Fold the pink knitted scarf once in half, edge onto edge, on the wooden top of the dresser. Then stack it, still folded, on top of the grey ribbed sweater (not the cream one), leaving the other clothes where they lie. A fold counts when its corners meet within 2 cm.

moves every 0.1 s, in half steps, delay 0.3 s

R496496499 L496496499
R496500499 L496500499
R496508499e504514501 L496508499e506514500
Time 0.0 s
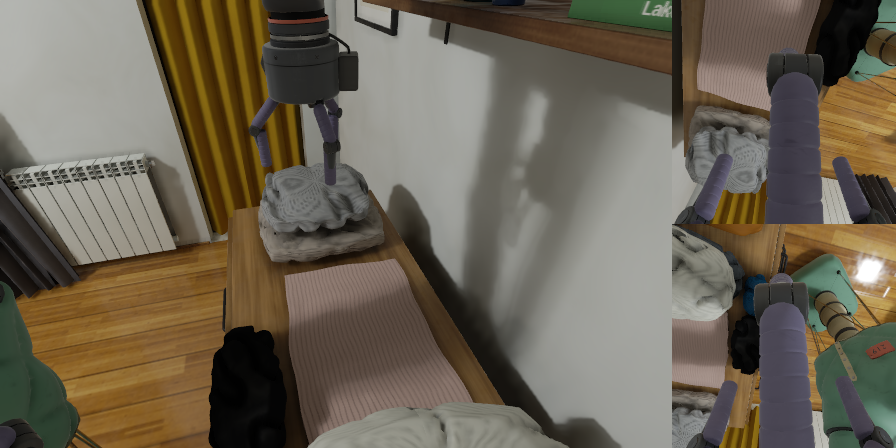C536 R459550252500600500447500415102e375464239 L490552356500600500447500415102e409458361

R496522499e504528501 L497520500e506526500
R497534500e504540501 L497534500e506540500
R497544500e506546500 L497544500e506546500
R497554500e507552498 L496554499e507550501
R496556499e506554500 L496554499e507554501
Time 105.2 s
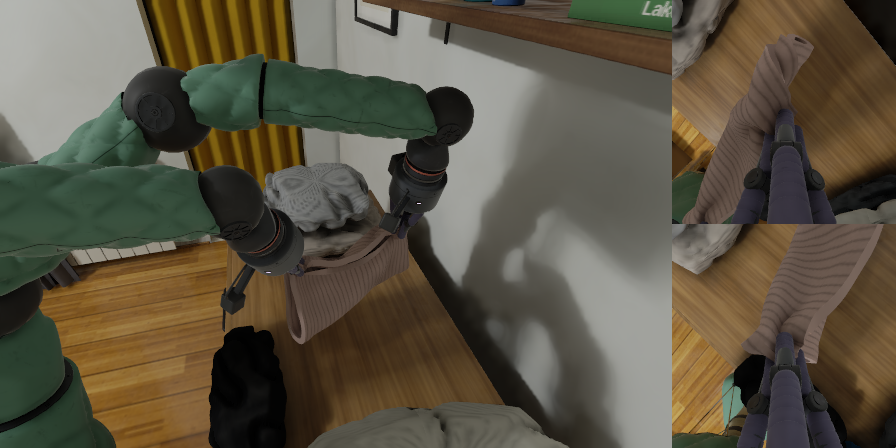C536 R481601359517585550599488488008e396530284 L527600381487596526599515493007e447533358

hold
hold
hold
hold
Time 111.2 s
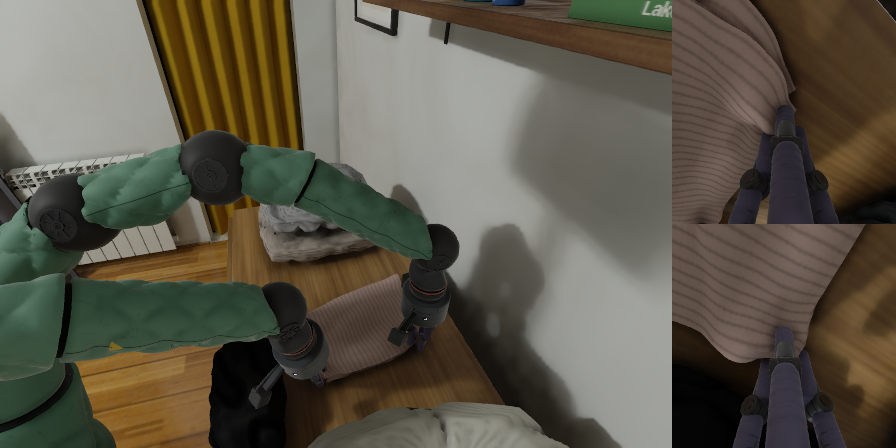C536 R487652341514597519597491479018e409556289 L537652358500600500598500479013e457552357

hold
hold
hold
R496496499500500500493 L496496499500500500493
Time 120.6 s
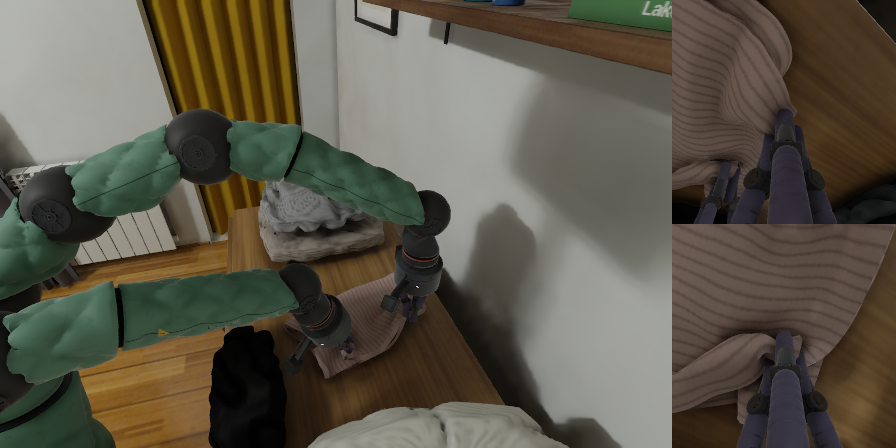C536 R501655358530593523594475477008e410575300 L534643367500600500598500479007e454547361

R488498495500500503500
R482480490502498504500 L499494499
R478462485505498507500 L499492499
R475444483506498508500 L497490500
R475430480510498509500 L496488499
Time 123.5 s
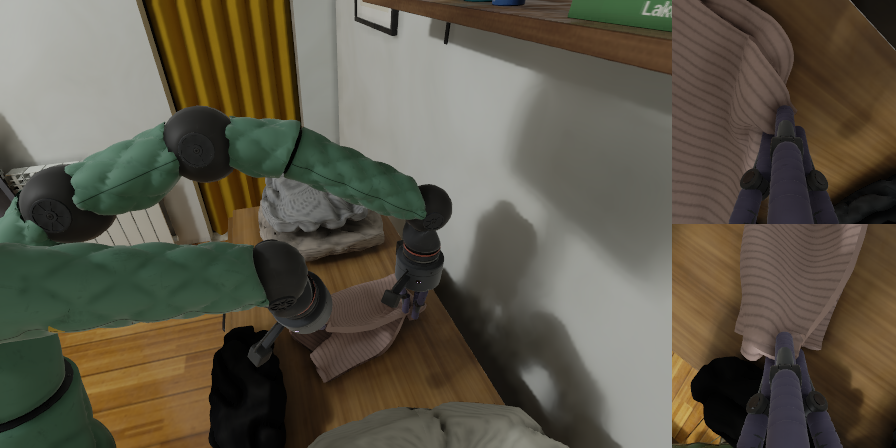C536 R489624350514589544598496479008e406545284 L535640368500600500598500479017e453546361

L497496500500500500491
hold
hold
hold
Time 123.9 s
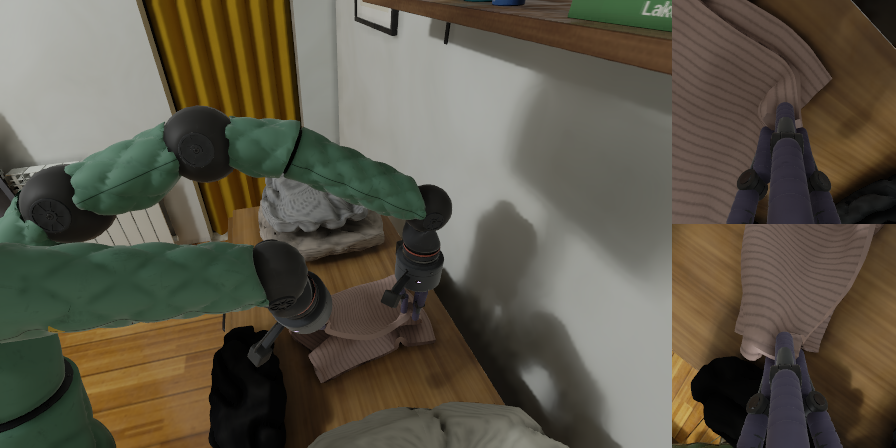C536 R489624350514589544598496479008e406545284 L535640368500600500598500479017e453546361

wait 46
R496484502 L497474503500500494500
R494468503499500501500 L499450507498500490500
R492448506 L501420514496500483500
R489436509499500501500 L501402520495500482500
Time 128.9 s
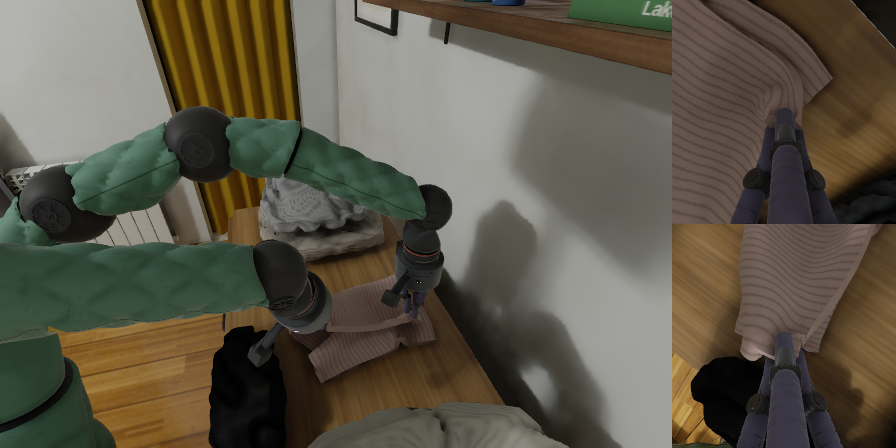C536 R489624350514589544598496479008e406545284 L535640368499600500598501479008e453546361

R489430512499498501500 L502388521495500479500
R488426513497498503500 L504382522493500478500
R489424512 L504382520493500478500
R489422509499500501500 L504384517493500478500
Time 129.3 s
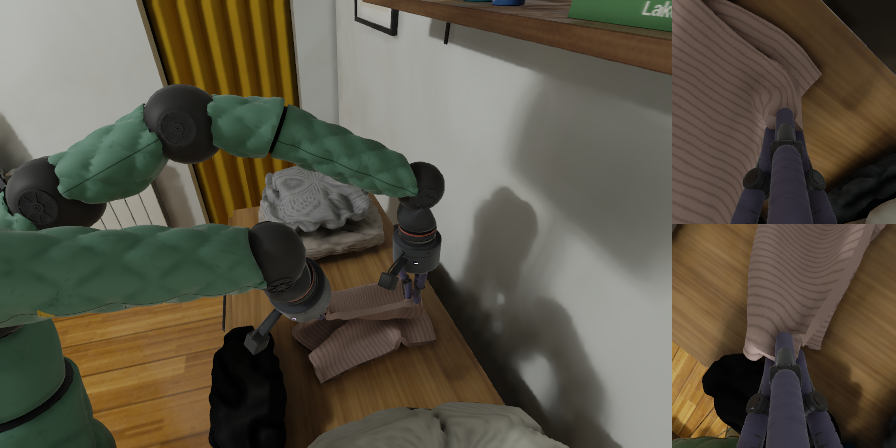C536 R488617351513589543598496478008e404542284 L535629370508600498597492479008e448538362

R490422505497500500500 L502390510495500479500
R494420500497502497500 L500394506495500482500
R494418497496502496500 L500400500495500482500
R496416496495502493500 L500400497495500482500
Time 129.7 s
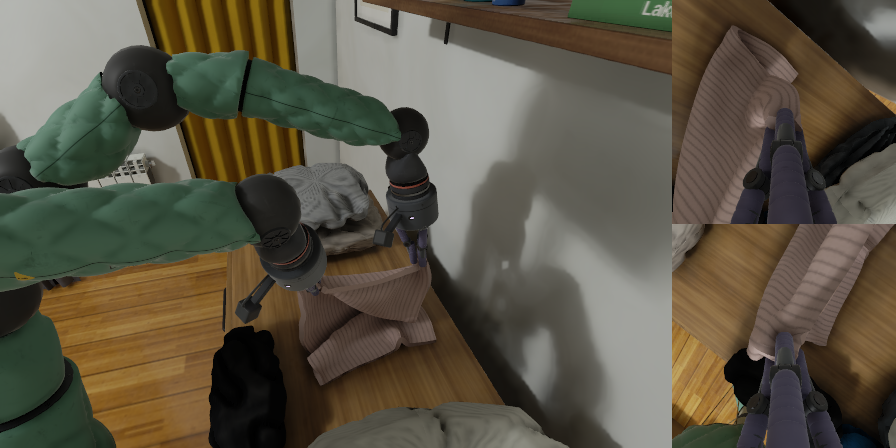C536 R487604353512590542598497479008e402540286 L536608374521597494595478480008e438527364

R494414495495500493500 L498400496495500482500
R494416495495502493500 L497400494495500482500
R494416495495502493500 L497402494495500482500
R494420495495502493500 L498406496495500482500
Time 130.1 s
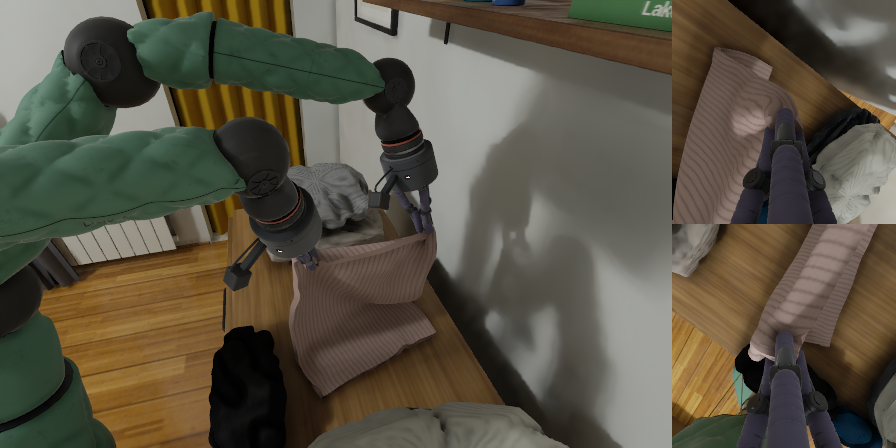C536 R487590353514591540597494478008e400537287 L537590374533594491592466481008e431520364

R494430495 L500418497496500486500
R493448496498500496500 L500436497497500489500
R494470497 L500462497498500493500
hold
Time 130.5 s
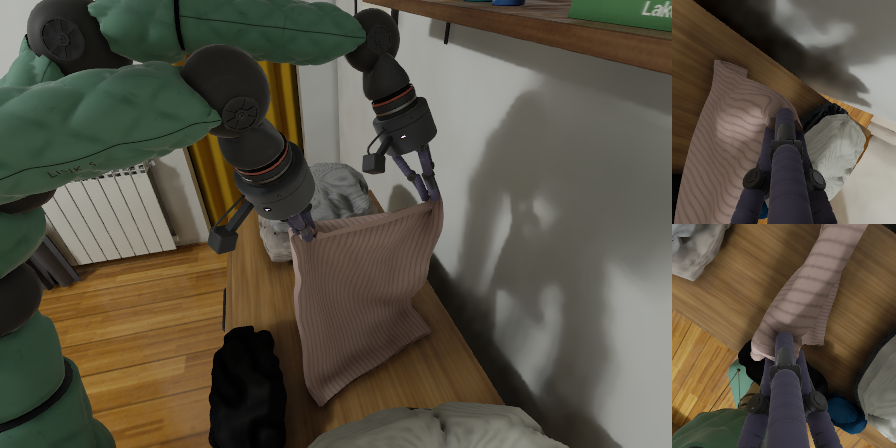C536 R487575353519591537597490477008e399536289 L537573374543590488588456482009e424515364

R494494497
hold
L496496499
hold
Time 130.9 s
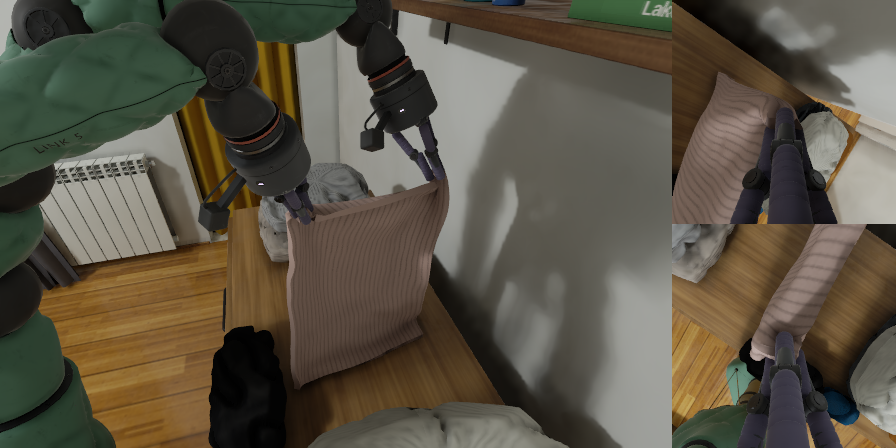C536 R487569352520591536597488477008e400538291 L537565373547587487586451483009e422513364

hold
hold
hold
hold
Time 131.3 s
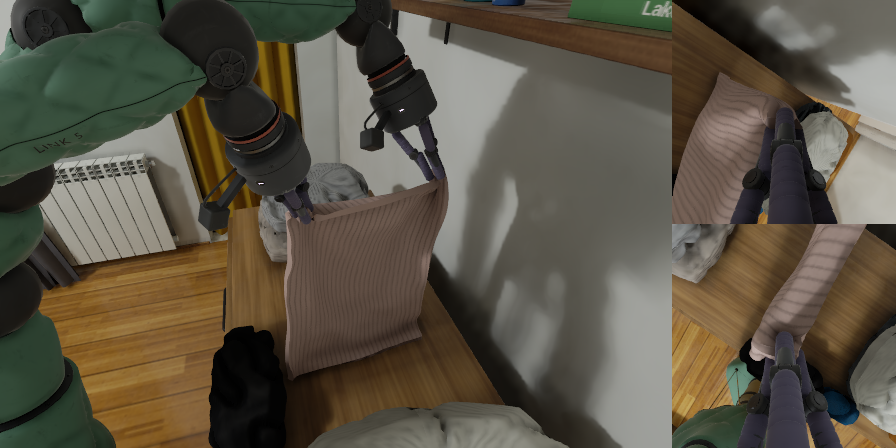C536 R487568352520591536597488477008e400538291 L537565373547587487586451483009e422513364

hold
hold
hold
hold
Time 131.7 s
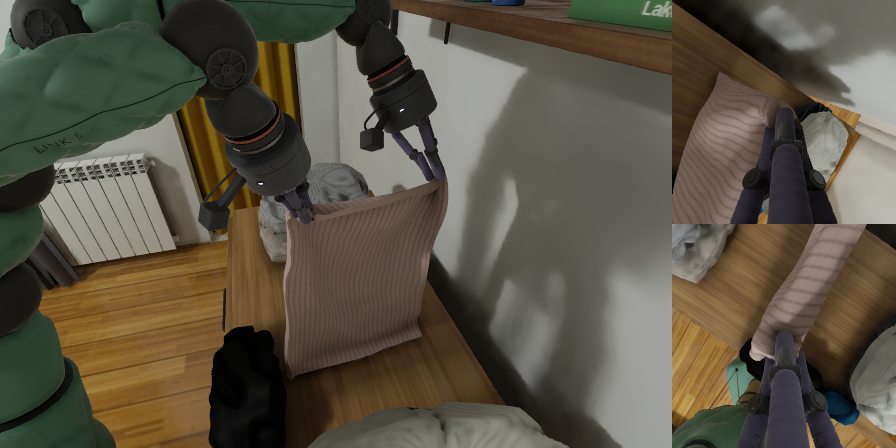C536 R487569352520591536597488477008e400538291 L537565373547587487586451483009e422513364

hold
hold
hold
hold
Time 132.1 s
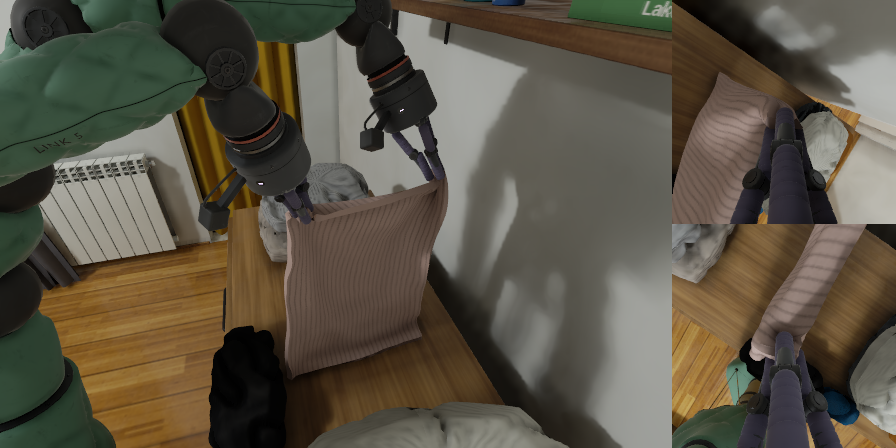C536 R487569352520591536597488477008e400538291 L537565373547587487586451483009e422513364

hold
R496496507501500499500 L499486507500500497500
R497494516503500494500 L499478516501500496500
R496496526505500494500 L500472524503500494500
R493498529505500494500 L498476526
R492502530506500497500 L496482529501500496500
R489506530507500498500 L493494531
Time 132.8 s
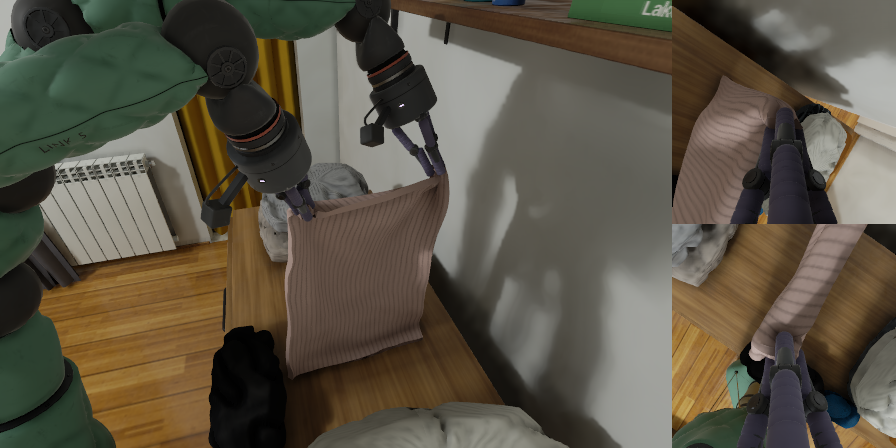C536 R487568354522590537596486477008e400539292 L538564375548587487585450482009e422513364

R487508529 L490502532
R486506525506500500500 L490504526
R489504515 L492502515
hold
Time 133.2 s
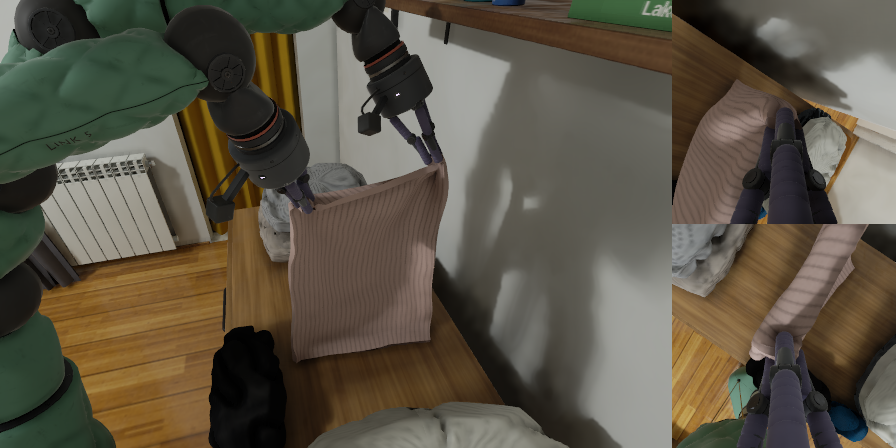C536 R486569360523589540596485476008e399538293 L537562381550586487584449482009e422513365

L497496500
L497496500
hold
R493496499
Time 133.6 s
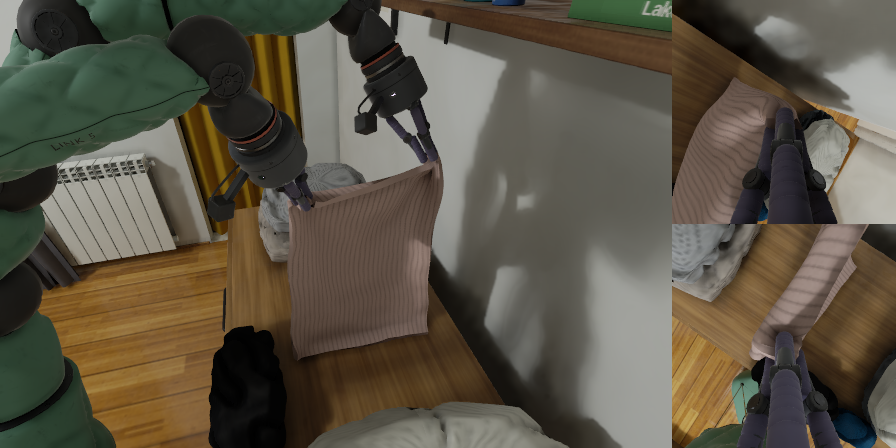C536 R486570363523588542596486476008e398538294 L537563383550586487584449482009e422513366

hold
hold
hold
hold
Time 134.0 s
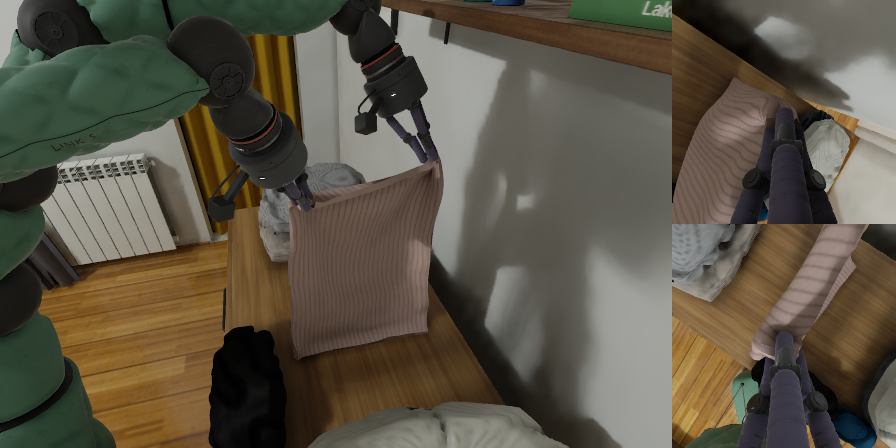C536 R486570363523588542596486476008e398538294 L537563384550586487584449482009e422513366

hold
hold
hold
hold
hold
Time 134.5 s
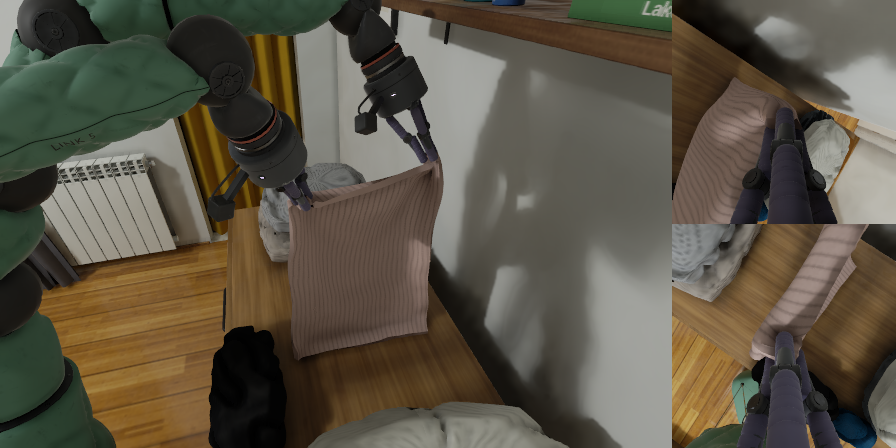C536 R486570363523588542596486476008e398538294 L537563384550586487584449482009e422513366

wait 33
R488510511502498504500 L491508510
R480524525503498506500 L484522526499500501500
R472540542503496508500 L478538539
R469548553505496510500 L475546548499500504500
R468556560506496511500 L471554552502500504500
R466562564506498511500 L470560560503500506500
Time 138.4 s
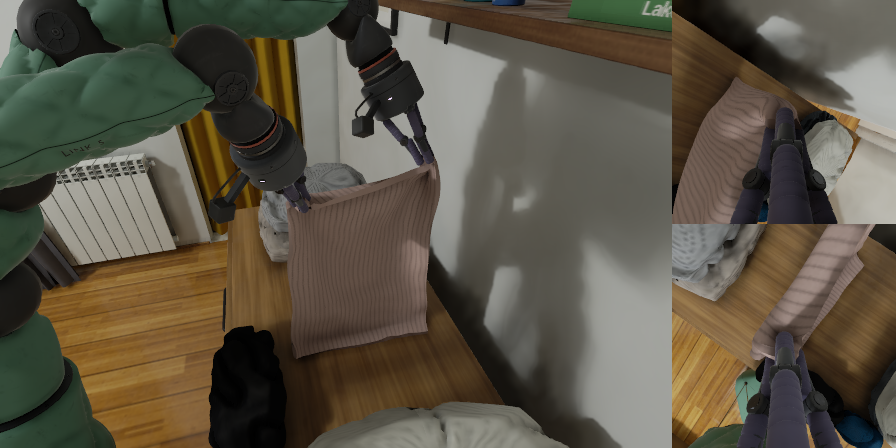C536 R484573366521588543597489477008e398539295 L535566386549586487584449482009e421514367

R466568567508498510500 L469568564503500506500
R465574571509496508500 L468570568503498506500
R465576574510496507500 L469574569503498506500
R467580572510498507500 L471578571
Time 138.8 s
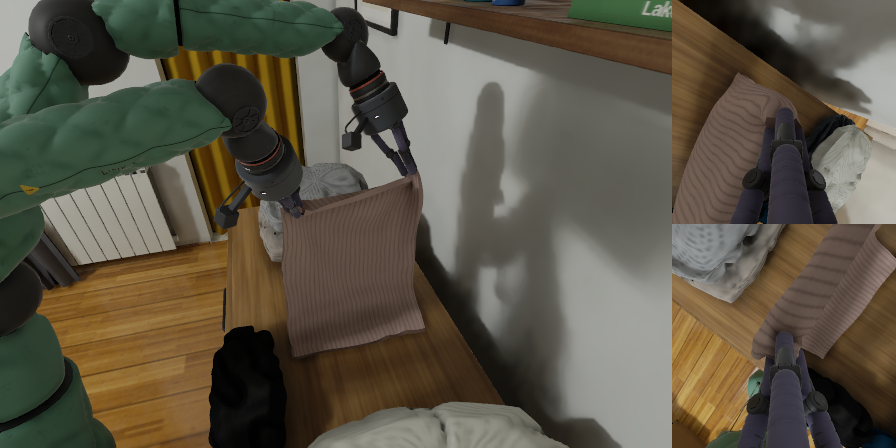C536 R479584377514588546598496478008e398544300 L531576396546588488586452482009e421515370

R469582569509498505500 L474582568
R472584566509498502500 L476584565503500503500
R478592548504498504500 L482588543505500510500
R486596525502500504500 L491596519507500519500
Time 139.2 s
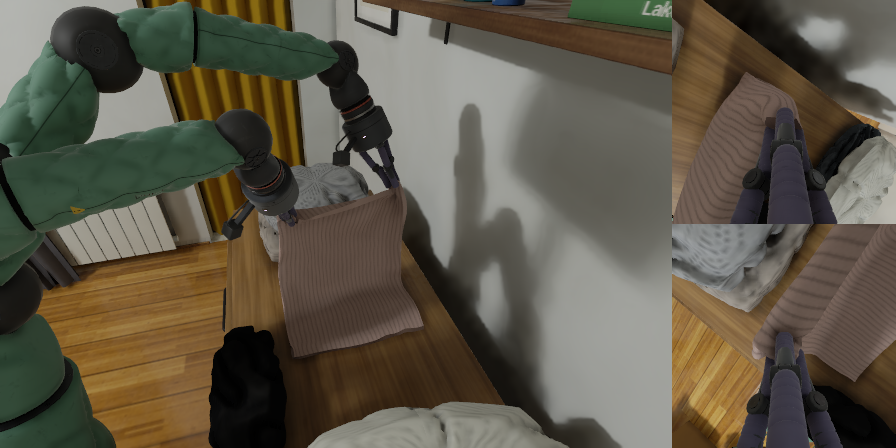C536 R474599391509586551598501480008e398551306 L526591409543589489588455482009e422519375

R495596493496500504500 L503596481507500528500
R504586466490500502500 L513590453507500531500
R509578446486500501500e515518489 L519580431509500529500
R511568437483500498500e515506487 L522576422509500529500
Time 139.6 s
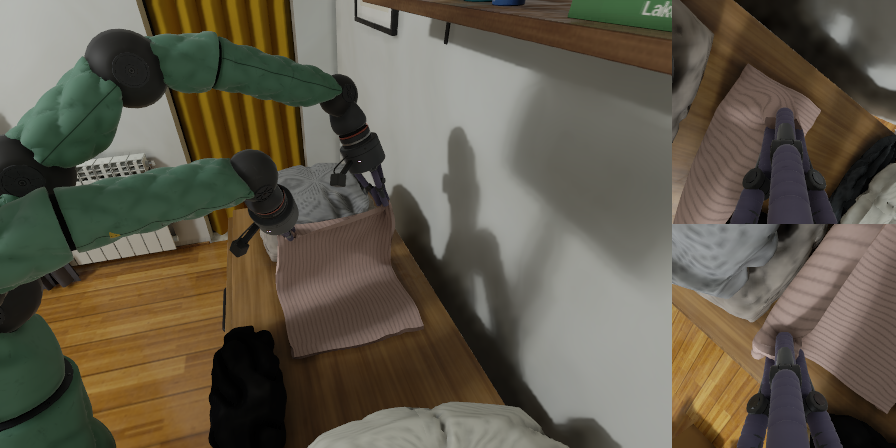C536 R471616399506585552598504481008e399560311 L524608416536593491591463481009e427526379

R512560433481502497500e512504487 L523572418508500526500
R512556430480502495500 L523570415507498525500
R513548429478502494500 L523562415507500522500
R514540431478502494500 L523554418505500518500
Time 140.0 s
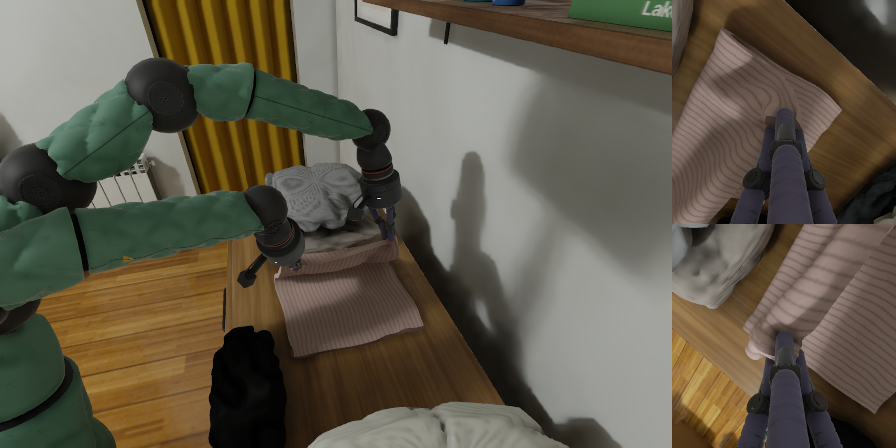C536 R474630390506589545598503480008e401562309 L527624405517598495596482479008e437534377

R511528443481502497500 L518542433504500514500
R506520457486502498500 L512530451502500510500
R502510474490500499500 L504514471
L501504487501500501500
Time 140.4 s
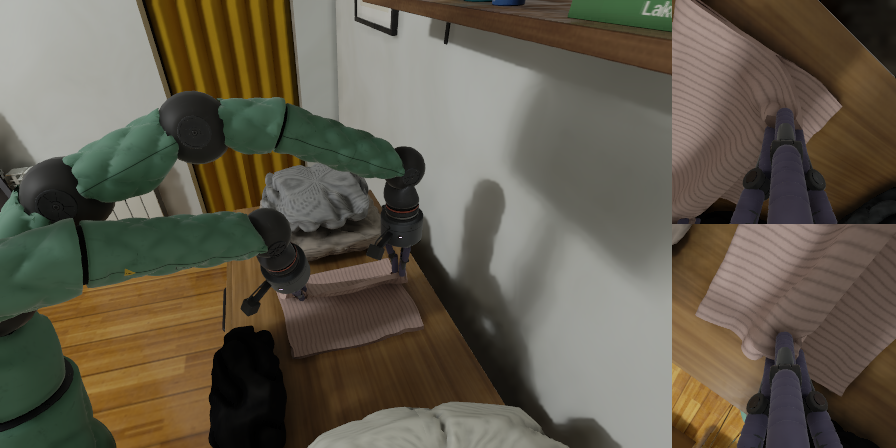C536 R477639378510594534598497479008e403561306 L532636390504600499598496479008e448544371

hold
hold
hold
R488502486499502501500 L488504486500502500500
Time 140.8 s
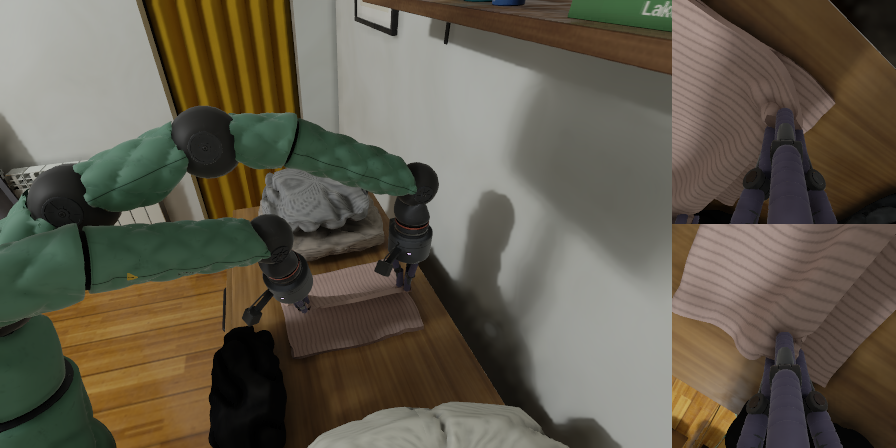C536 R478642374510595528598496479008e403561305 L533639385500600500598500479008e452548368

R479508476496506502500 L480512474500506500500
R476514467494508503500 L477520466500508500500
R480516466492506503500 L480522466500508500500
R487520469490504505500 L487526467
R493522472490502505500 L494526471
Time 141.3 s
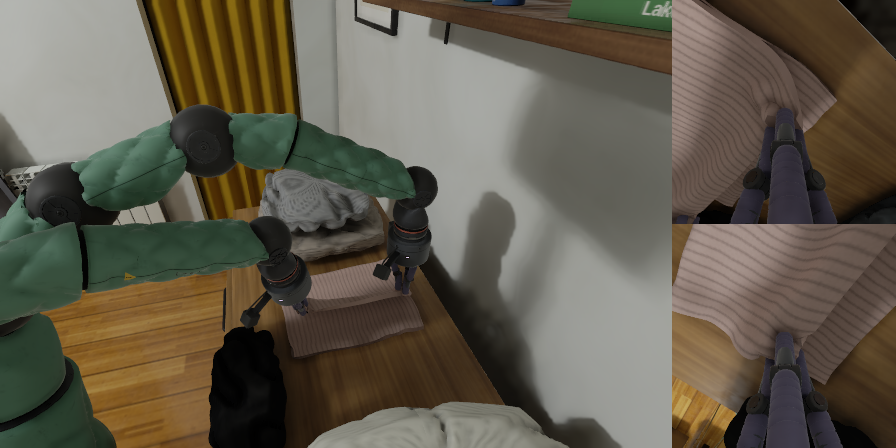C536 R477643372510596527597496477008e403559304 L532641383500600500597500478008e451547367

R496522475490502505500 L497526470
R499520475489500503500 L500524473
R497518476490500502500 L502522474
R499516477492500503500 L499520477
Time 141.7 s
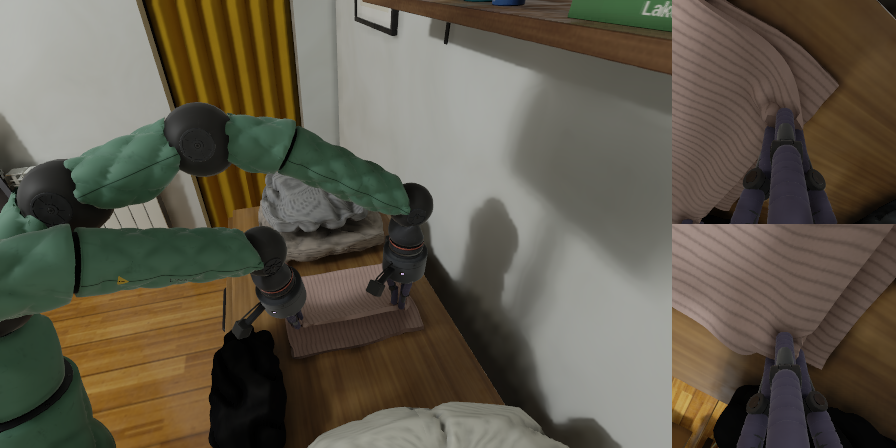C536 R475647367509597522597497475008e403558303 L530646377500600500597500474008e451546365

R498510485 L498512485
R497504492
R497496497499500499500
R496496499
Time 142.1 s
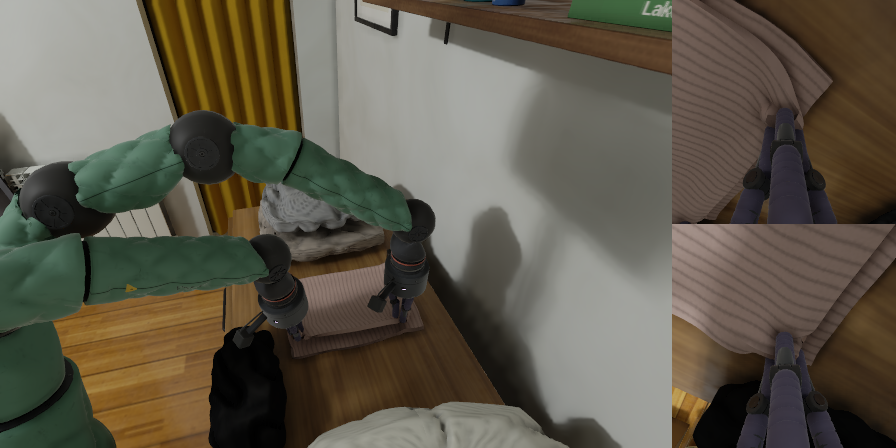C536 R475651362507598517597497474008e404560303 L530651372499600500597501474008e453548364

hold
hold
R500498492 L501498496
R502500483 L503500494
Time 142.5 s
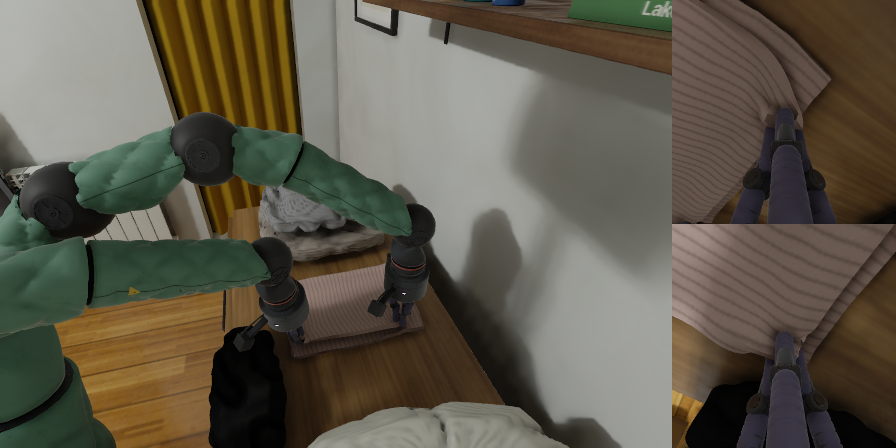C536 R475651362507599515597497474008e404561303 L530652372500600500597500474008e453549363

R502500483 L503500494
hold
hold
hold
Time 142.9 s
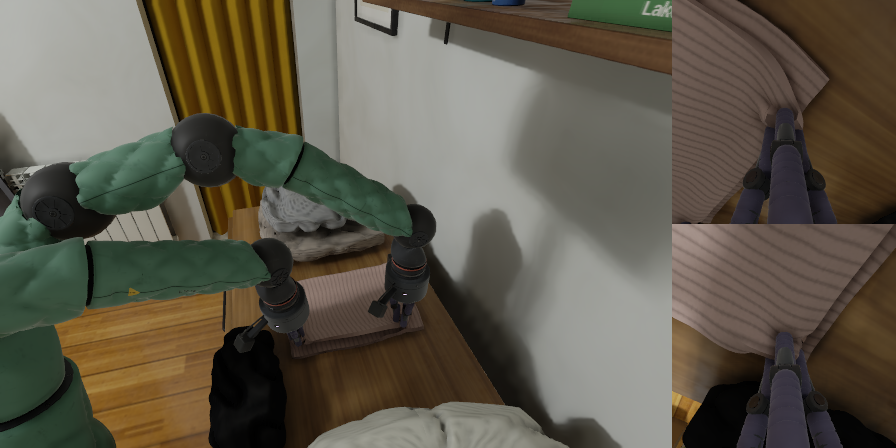C536 R476652361507599515597497474008e405561302 L531652371500600500597500474008e453549363

R496496499500500500533 L497494500500500500540
L499496499500500500540
L499496499500500500540
L497496497500500497540
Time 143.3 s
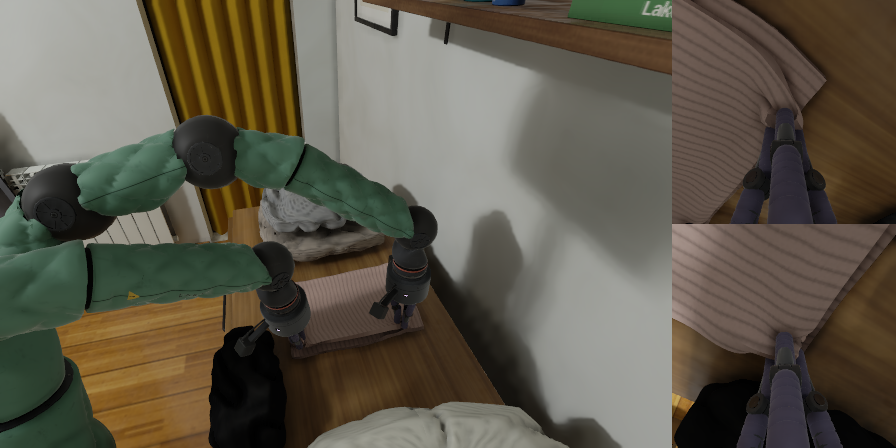C536 R476652360507599515597497474008e405561302 L531652371499600500597500474008e454550363

L496494499500500497536
R497496500
hold
L497498500
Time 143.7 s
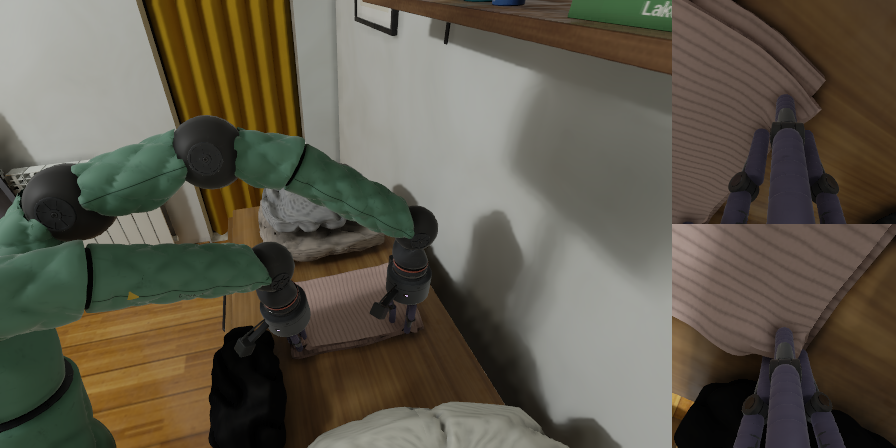C536 R476652359507599516597497474022e405560302 L531652371500600500597500474040e454550363

hold
hold
hold
R499484499501500499500 L497482500
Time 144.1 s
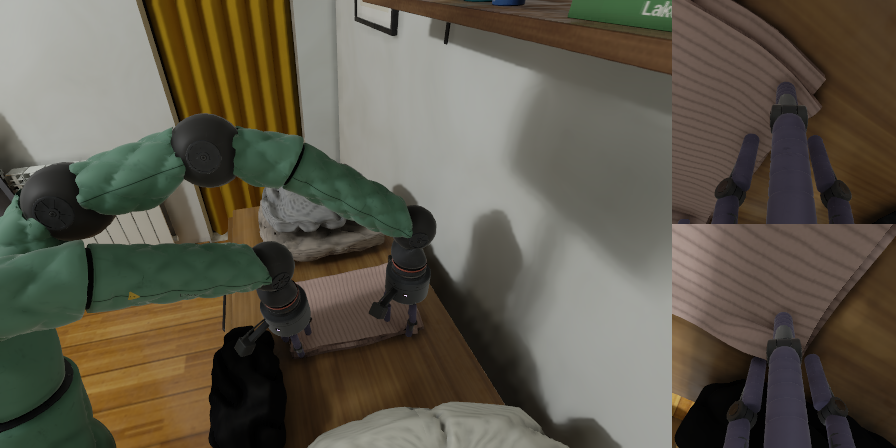C536 R476652360507599515597497474042e405561302 L531652371500600500597500474051e453549363

R503470497503500497508 L497470500501500501503
R510458498506502497500 L497456503501502501500
R514454496506502497515 L496454504504502501505
R517460499504502498500 L496460507504502501500
R514470499504502498500 L495470506504502501500
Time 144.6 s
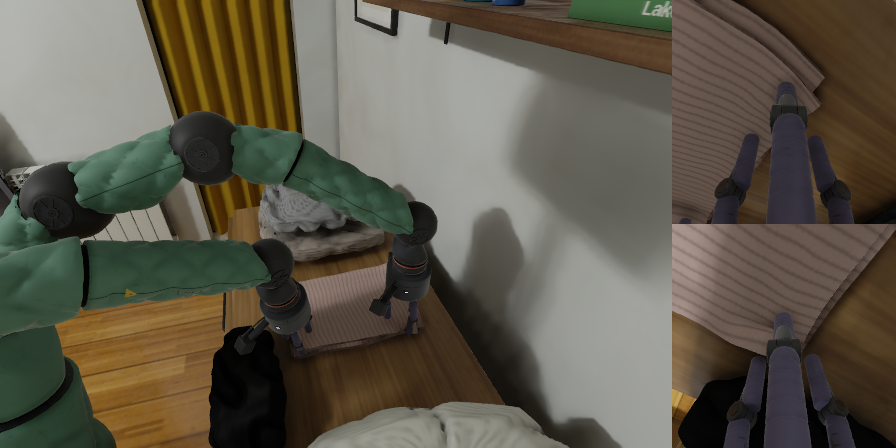C536 R477649359508598516597497474042e405559301 L531649371500600500597500474051e453548363

R508482500 L496482504
hold
hold
hold
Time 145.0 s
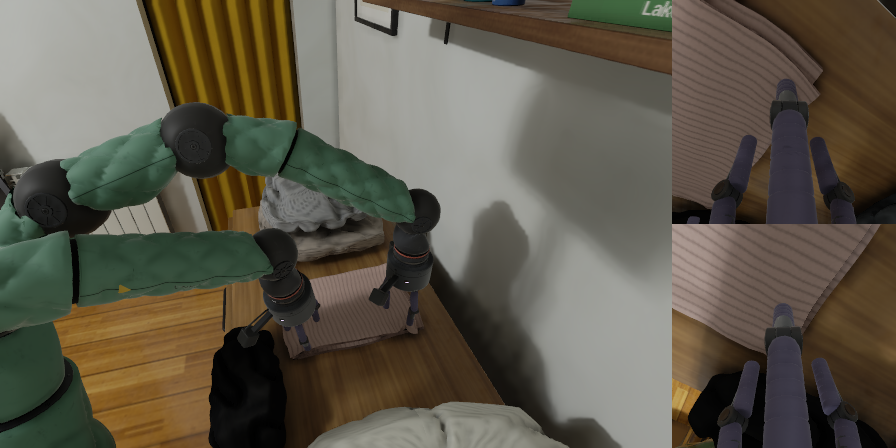C536 R480643359509598519596497473057e405558300 L531643372499600502596501473056e452545363

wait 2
L488506484
L482518470499500499500
L474528457496500499500e504496496
L474532457494500497500e503496497
L482534470
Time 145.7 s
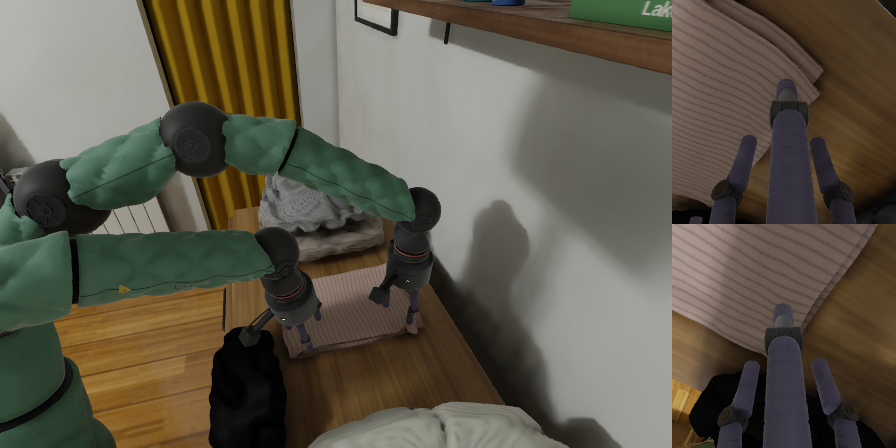C536 R481643359509598520596496473057e405558300 L531643372499600503596502473056e451545362

L492532485
L500526497
L504520504
L506514505
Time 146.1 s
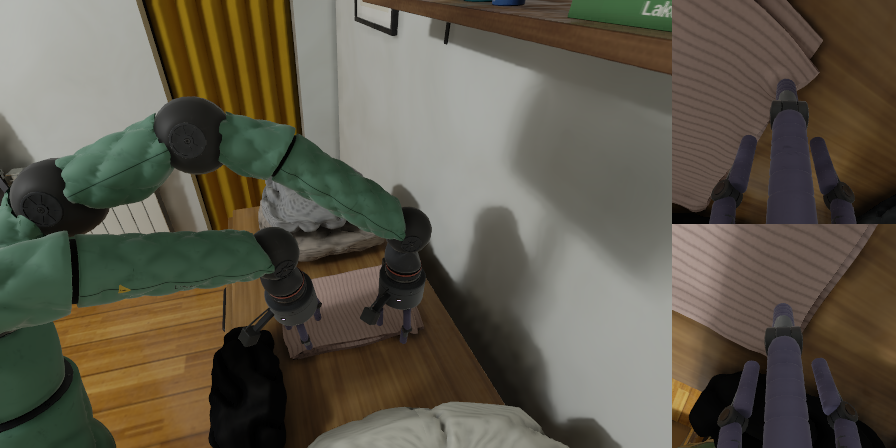C536 R481643359509598520596496473057e405558300 L527650365500600500596500473056e451543361

L506510505
L504506504
hold
hold
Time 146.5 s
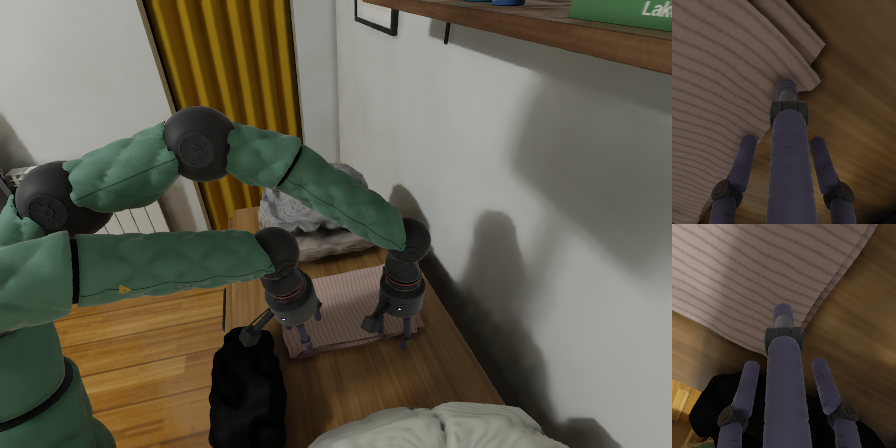C536 R481643359509598520596496473057e405558300 L528654365500600500596500473056e453546362

hold
L497480500
L497464503
L503448508
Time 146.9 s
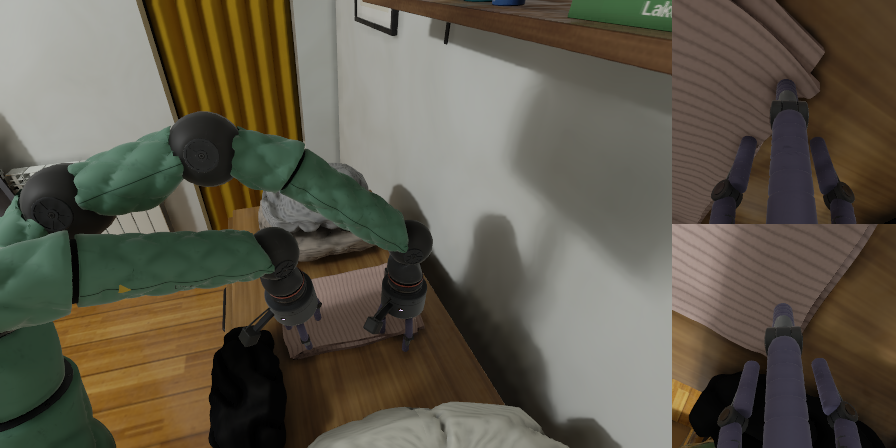C536 R481643359509598520596496473057e405558300 L529656365500600500596500473056e454548362

L505446515
L506450517
L505460515
L502476510
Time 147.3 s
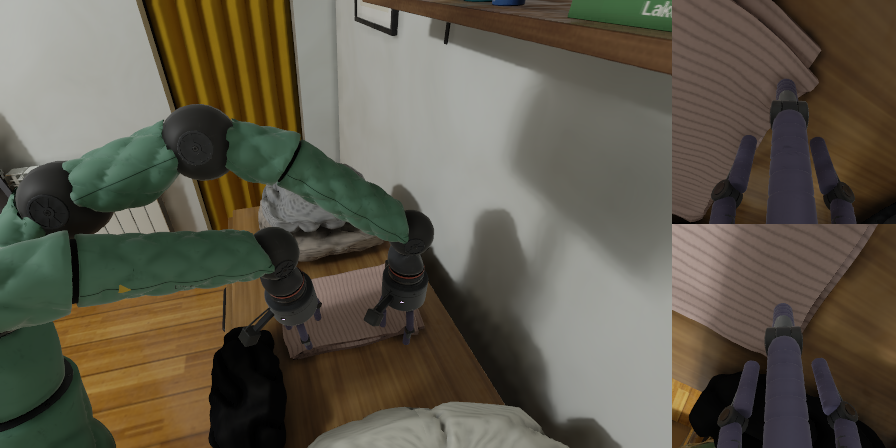C536 R480643359509598520596496473057e405558300 L529650366500600500596500473056e452545362

L502488504
hold
hold
hold
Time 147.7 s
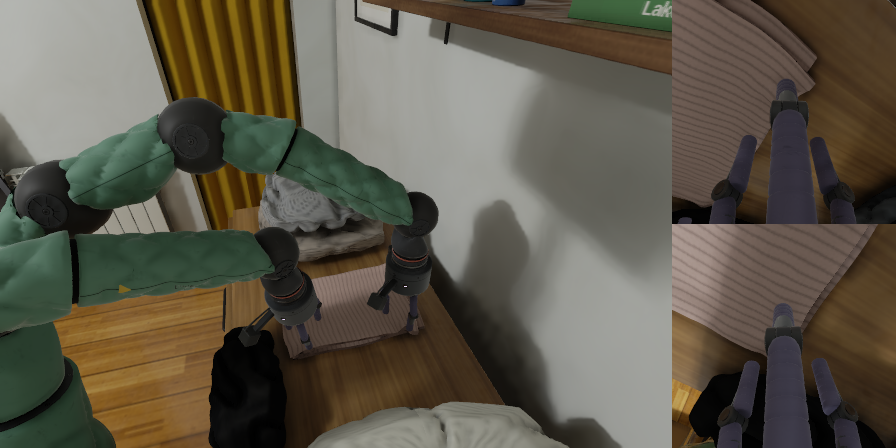C536 R481643359509598520596496473057e405558300 L530644369500600500596500473056e451543362

L498506493499516501488
L501516484499532504476
L503526479497542506500
L506530478497542506476
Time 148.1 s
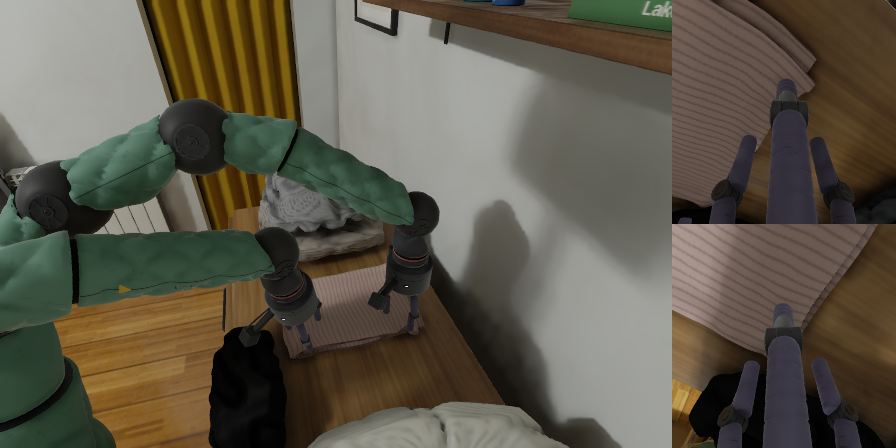C536 R481643359509598520596496473057e405558300 L531644369500600500596500472056e452544362

L502528486499532504500
L500526492
L497522497500506500500
L496522499
